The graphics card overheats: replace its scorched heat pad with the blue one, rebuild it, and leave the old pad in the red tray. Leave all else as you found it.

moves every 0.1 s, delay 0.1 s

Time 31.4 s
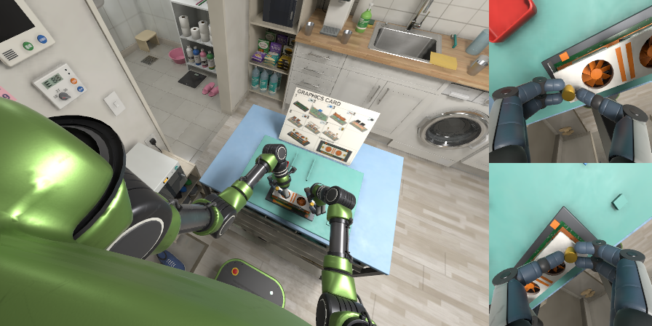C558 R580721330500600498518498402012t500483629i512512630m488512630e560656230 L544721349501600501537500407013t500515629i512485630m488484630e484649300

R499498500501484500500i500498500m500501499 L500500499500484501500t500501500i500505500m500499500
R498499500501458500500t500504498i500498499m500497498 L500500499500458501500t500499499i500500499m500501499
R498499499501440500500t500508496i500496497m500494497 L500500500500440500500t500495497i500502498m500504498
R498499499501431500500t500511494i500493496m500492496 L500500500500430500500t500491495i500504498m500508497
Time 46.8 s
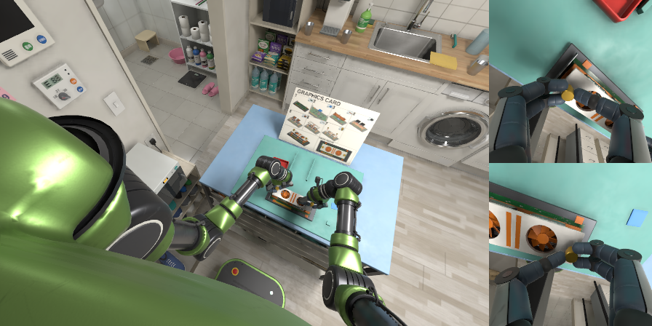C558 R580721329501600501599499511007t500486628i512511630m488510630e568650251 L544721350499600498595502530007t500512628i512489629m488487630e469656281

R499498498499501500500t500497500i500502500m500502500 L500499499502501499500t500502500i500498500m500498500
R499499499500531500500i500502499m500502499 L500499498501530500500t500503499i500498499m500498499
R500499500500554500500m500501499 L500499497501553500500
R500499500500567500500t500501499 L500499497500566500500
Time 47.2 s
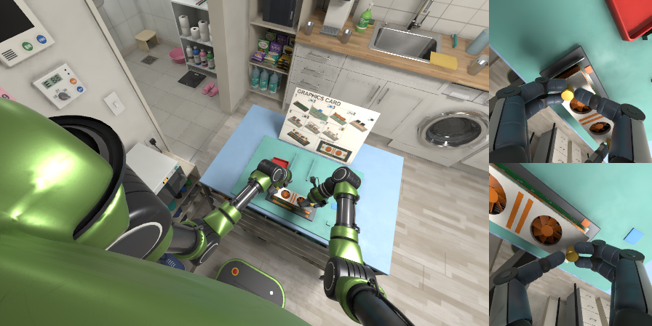C558 R580720329501600500600499507013t500483628i512514630m488513630e568651248 L544721350499600500596501526012t500514628i512486629m488484630e470656282

R500499500501573500500 L500499497500572499500m500501500
R500499501501576500500t500501500 L500498498499575499500m500501500
R500499501502576500500t500501500 L500498498499574499500
R501498501502573500500 L500498498499571500500
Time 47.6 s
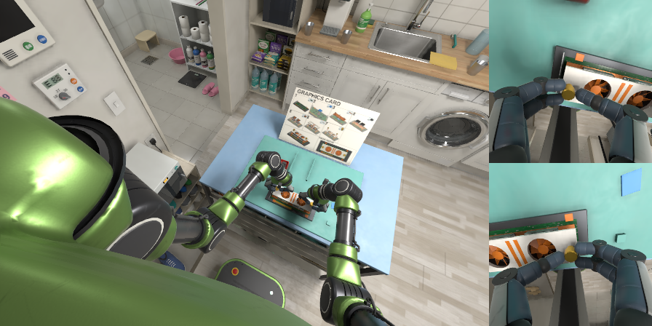C558 R580721330501600498572498431013t500484628i512514629m488513629e563655236 L544721350499600501584501446013t500515627i512485629m488485630e477653293

R501498501503565500500t500498501i500497501m500497501 L499499498499564500500t500498502i500498501m500504501
R501498501503547500500 L499498498499547500500
R500498501503524500500t500498501i500496501m500496501 L499498498499523501500t500498502m500499501
R499499500501490500500i500496500m500501500 L500499499499490501500t500496501i500499501
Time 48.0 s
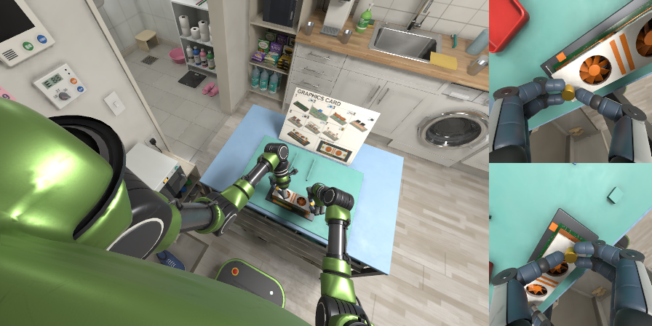C558 R580720330500600499511499401013t500482629i512512630m488512631e560656229 L544721349501600501530500405012t500514629i512484630m488486631e484649300

R498499499500463500500i500495501 L501500500499462501500t500499500m500501499
R498499499500442500500t500502499i500499499m500497498 L500500501500442501500t500497498i500503499m500506498
R498499500501432500500t500506497i500497498m500494498 L501500502500432501500t500494495i500506497m500509496
R498499500501427501500t500510494i500494495m500491496 L500500501500427500500t500491494i500507497m500510496
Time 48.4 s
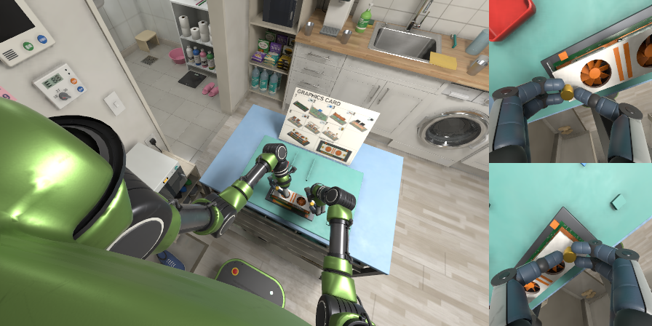C558 R580721330501600499551498414012t500482629i512510631m488511630e562656235 L544721350499600500567501426011t500512629i512484630m488485631e478652294

R498498499501425501500t500509495 L500499501501425499500
R498498499500426501500t500508496i500492495 L500499501501427499500m500509496
R498498498500430501500i500492496 L499499500501431499500
R498498498499442501500 L500498500501443499500i500504498
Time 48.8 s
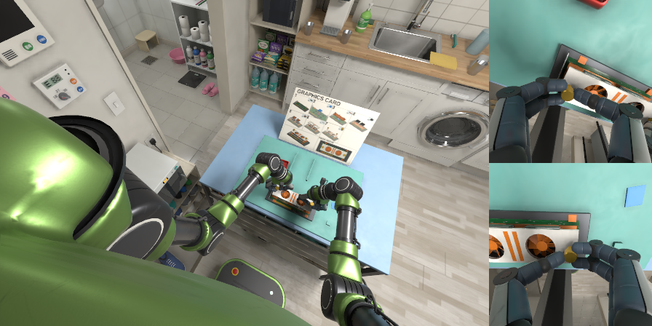C558 R580721329501600500599499484007t500485627i512510630m488508629e567652247 L544721350498600499600502504007t500511628i512487629m488486630e470656283

R498497498499464501500 L500498500501465498500
R497498498499484501500 L500498499501484499500
hold
R498498498t500507497i500491495m500493497
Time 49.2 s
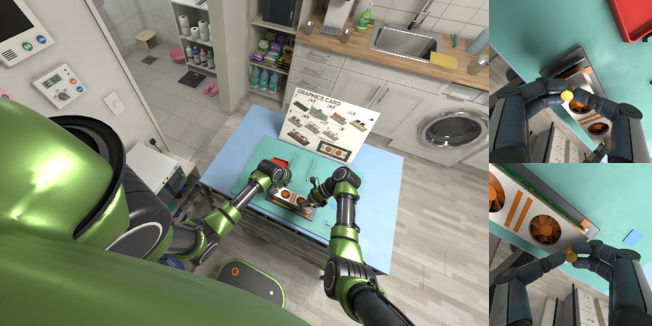C558 R580721329500600500597500525007t500486627i512511630m488508629e568649252 L544721350500600499590500544007t500511628i512487629m488486630e468656280

R498498498
Rt500505497i500492496m500494497 L500499499501500500500t500494497i500503499m500508497
R498498498500498500500t500502499i500497499m500498499 L500499499501498500500t500498499i500501500m500503499
R498499498500497500500t500499500i500501500m500501500 L500499499500497500500t500501500i500499500m500499500
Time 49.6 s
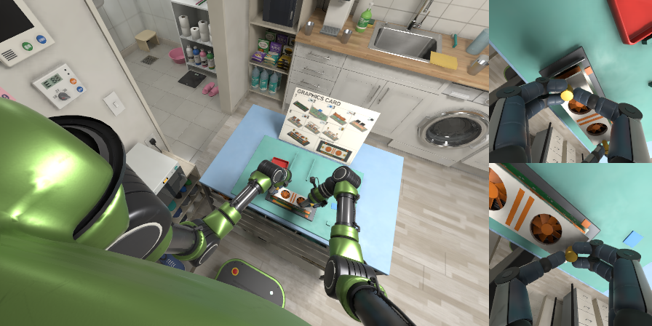C558 R580720329499600500596501526007t500486628i512511631m488509630e569649253 L544721350500600500589500545008t500511628i512487629m488486631e468656279

R498499498500513499500t500498500i500502500m500502500 L500499498500513501500t500502500i500498500m500498500
R498499499500535499500t500497499i500502499m500503499 L500500497500535501500t500503500i500497500m500498500
R499500500500556499500 L499500497500556501500
R500500500500568499500t500500499 L499499497500567500500
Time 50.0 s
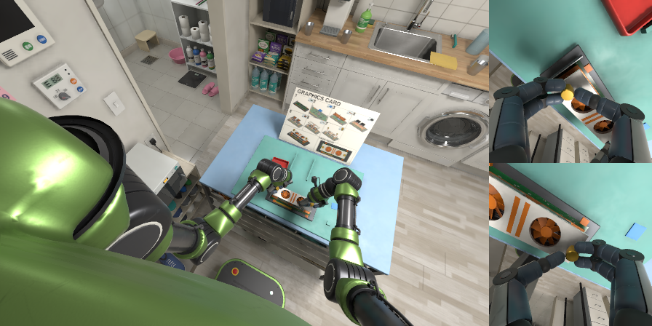C558 R579720329500600499600500497013t500483627i512514631m488512630e568651248 L544721350499600500599501516013t500514629i512484629m488484631e470656282

R500499500501574500500t500502500 L500498498499573499500t500501499
R500499500501576500500 L500498498499575499500i500501499
R500499501502575500500 L500498498499574499500
R501499501502572499500 L499499498499571500500t500502501i500501501
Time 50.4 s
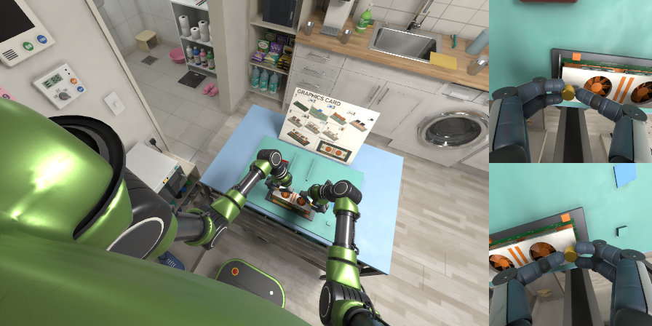C558 R580721330500600498562498422013t500484628i512514630m488512629e563655236 L544721350500600501576501435014t500515628i512484629m488483631e478653293

R501499501502564499500t500498502i500495500m500496501 L498499498498563500500t500497502i500503502m500505500
R501498501503545500500 L499498498498545501500
R500498501503520500500 L499498498499520501500i500504501m500505500
R499498500502487500500t500501500i500499500m500499500 L500499499500486501500t500501500i500505500m500500499
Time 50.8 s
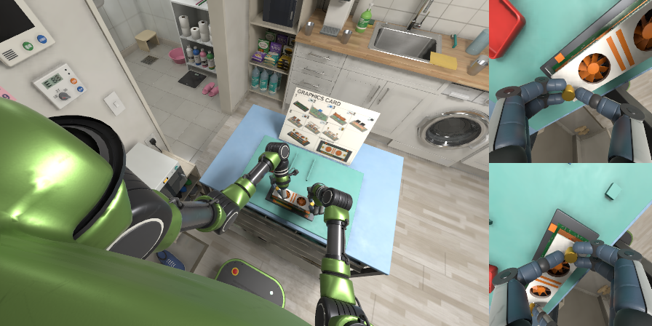C558 R580720330500600499509499400012t500482630i512511631m488511631e559656229 L544721349500600500528500404010t500514630i512487631m488486632e484649300

R498499499501460499500t500505498i500497498m500497498 L500500500500459500500t500499500i500501500m500502499
R498499499500441500500t500509495i500495496m500494496 L500500500500441500500t500496497i500502498m500505497
R498499500500431500500t500510494i500493496m500493496 L500499500500431500500t500491495i500503497m500508496
R498499499500427501500i500493496 L500499500500426500500t500488493i500506497m500510495
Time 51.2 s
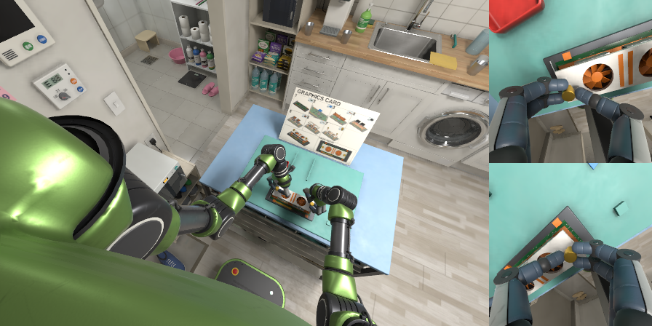C558 R580721329501600499562498421008t500485628i512510630m488509630e562655235 L544721350499600500576501435009t500513629i512489630m488486631e478652293

R498498498501425501500i500492496m500494497 L500499500500424499500i500505497
R498498498501427502500t500508496 L500499500501427499500t500490494
R498498497500430501500 L500498500501430499500
R498497497499445501500 L500497500501444498500
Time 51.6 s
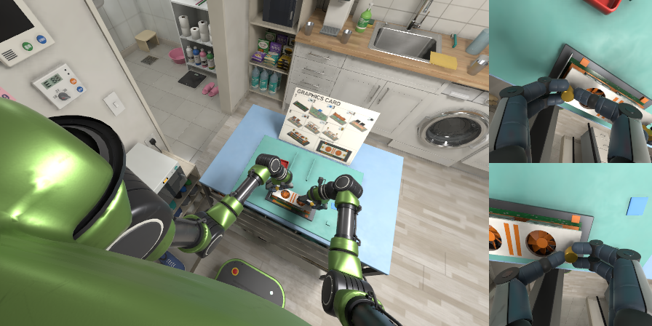C558 R580721329501600501600499496007t500485628i512510630m488509629e567652247 L544721350498600499599502515007t500511628i512490629m488486631e470656283

R498496497499466501500 L500496499502466498500t500492495
R498495497 L500495499
R498494498 L500495499
R498493498 L500495499
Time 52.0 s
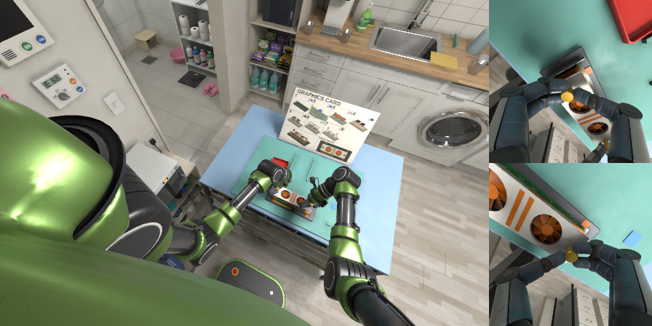C558 R579720329500600500597500526007t500486628i512511631m488509630e568650252 L544720350500600500590500544006t500511628i512490629m488486631e468656279

Lt500495497i500502499m500508496
L499498498
R499495499
hold
hold
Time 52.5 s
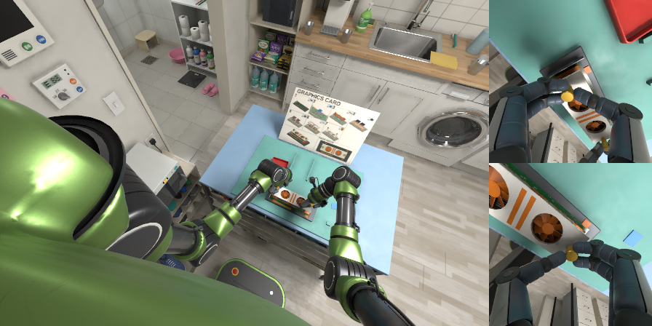C558 R579720328500600500597501526007t500486628i512511631m488510631e568650252 L544719350500600500590500544007t500512628i512489629m488486631e468656279

Ri500490494m500492495
hold
L498498498
L498498497
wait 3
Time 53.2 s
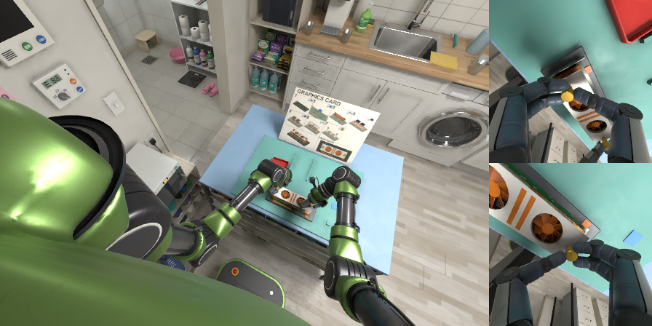C558 R579720328500600500597500526007t500486628i512511631m488510631e568650252 L544719350500600500590500544007t500512628i512489629m488486631e468656279

R499498499501498500500t500505497i500492495m500494496 L499499499
R499500499501499500500t500502499i500497499m500498499
R499500500500520499500t500499500i500501500m500501500
R499500501500546499500t500498500i500502500m500502500
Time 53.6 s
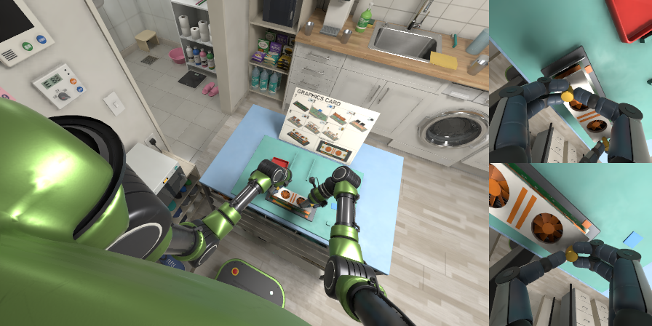C558 R579720329500600500597500523009t500485628i512512632m488510631e568650252 L544719350500600500590500544007t500512628i512489629m488486631e468656279

R499500501500566499500t500497500i500504500m500504500
R500500501501573500500t500497500
R500499501501575500500t500497500i500503500
R501499501501576500500t500500499m500501500
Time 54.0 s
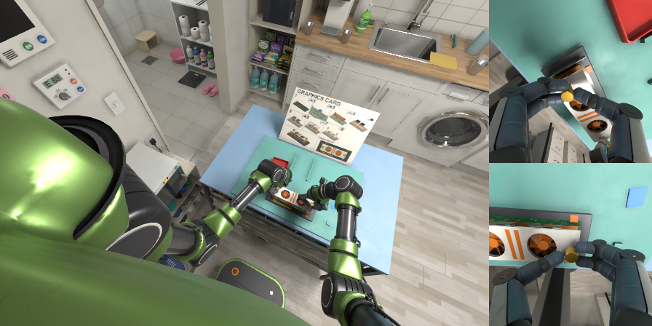C558 R580721330501600499584499446016t500482629i512515632m488514631e565654240 L544719350500600500590500544007t500512628i512489629m488486631e468656280

R501499501501573500500t500501500i500502500m500503500
R500499501502569499500t500500501i500497499m500498499
R500498501503554499500t500503501i500494499m500494499
R500498501503534499500t500504501m500494499
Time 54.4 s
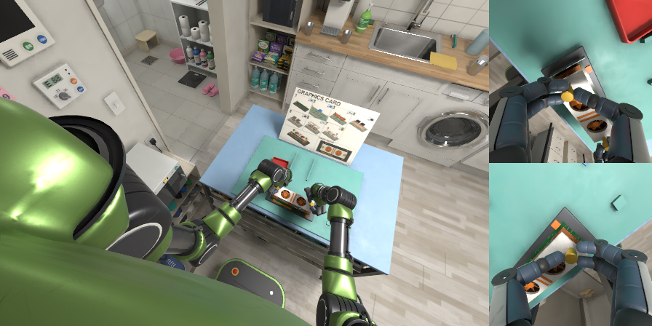C558 R580721330500600498519498402014t500482629i512514631m488513631e560656231 L544719350500600500590500544007t500512628i512489629m488486631e469656280

R500498501502503499500i500495500m500499500
R499499500501472499500t500505500i500500499
R499499500500449500500t500502498i500498498m500496498
R498500499500435500500t500505496i500495497m500493497
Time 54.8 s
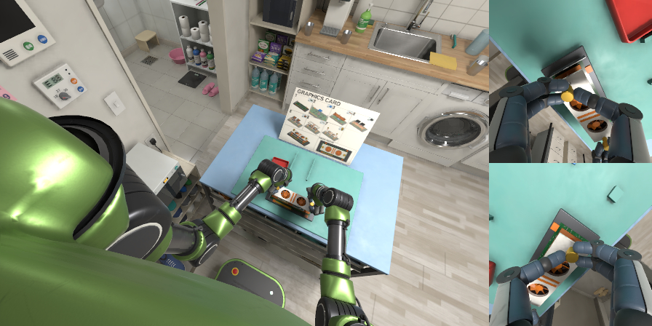C558 R580720330501600499535499406010t500486630i512512631m488513631e561656232 L544719350500600500590500544007t500512628i512489629m488486631e469656280

R498499499500428501500t500507495i500493497m500492496
R498499498501425501500t500508495i500493497m500492496
R499498498500424501500t500508495m500492496
R499498498500424501500 Lt500495498i500502500m500509495
